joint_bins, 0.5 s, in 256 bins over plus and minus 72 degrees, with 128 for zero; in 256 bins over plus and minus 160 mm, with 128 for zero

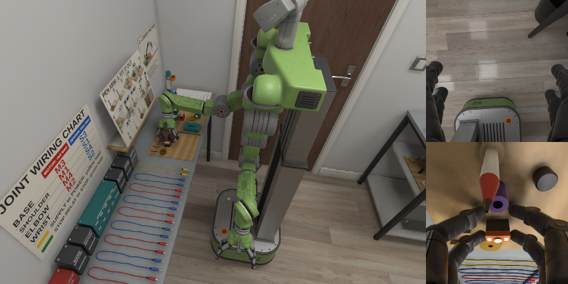R joints 0 10 31 55 159 120 -43, 549 -111 14, -3 34 -94, -100 -8 0, 25, tips 18 -20 147, 18 22 147, -18 24 146, -18 -22 147. L joints 90 -26 7 127 148 106 -128, 88 490 22, 3 34 -94, 100 -9 0, 126, tips 18 74 147, 18 -74 147, -18 -74 147, -18 74 147. Torso joints 708. Base. Camera 157 902 1082, 8 -70 -71, -99 -16 4

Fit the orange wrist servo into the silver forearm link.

128 128 128 128 128 128 127 14 128 135 128 128 122 128 128 130 128 128 126 128 128 128 128 128 128 128 128 255 128 128 128 128 128 128 128 128 128 128 128 128 128 128 128 128
